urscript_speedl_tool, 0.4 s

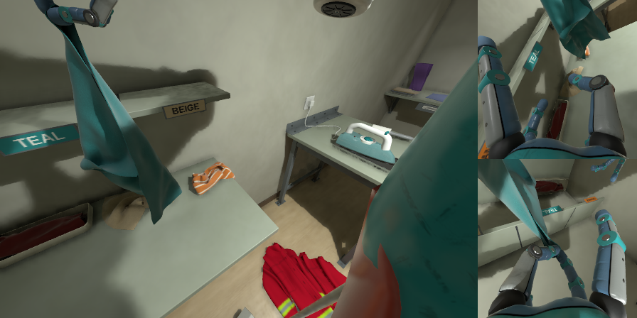R -211 -22 247, -79 61 8, -61 -79 6, 0, tips 0 -4 121, 75 0 122, 0 4 121, -75 0 122. L -399 164 49, 26 31 91, 96 0 -27, 50, tips 0 32 123, 96 0 108, 0 -31 124, -96 0 109. Base. Head -45 38. Camera 1284, 0 62 79, 100 0 0

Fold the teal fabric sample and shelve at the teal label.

speedl(in_tool([0.003, 0.030, -0.007, -0.04, -0.05, 0.06]), a=5) # right
rq_move(255) # right
set_thumb([0.000, 0.000, 0.000]) # right
set_index([0.000, 0.000, 0.000]) # right
set_middle([0.000, 0.000, 0.000]) # right
set_ring([0.000, 0.000, 0.000]) # right
speedl(in_tool([0.000, 0.000, 0.000, 0.00, 0.00, 0.00]), a=5) # left
rq_move(154) # left
set_thumb([0.000, 0.000, 0.000]) # left
set_index([0.000, 0.000, 0.000]) # left
set_middle([0.000, 0.000, 0.000]) # left
set_ring([0.000, 0.000, 0.000]) # left
set_base([0.000, 0.000, 0.000])
set_head([0.00, 0.00])
